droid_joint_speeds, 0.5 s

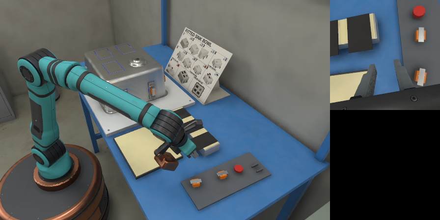R joints 73 14 87 30 67 108, 389 -724 83, 51 -9 -86, -18 -98 0, 35. Base. Camera -126 -1105 794, 55 56 -63, 71 -70 0

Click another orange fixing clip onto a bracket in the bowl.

[0.09, 0.03, 0.07, -0.05, -0.38, 0.44, 0.69, 0.000, 0.000, 0.000]
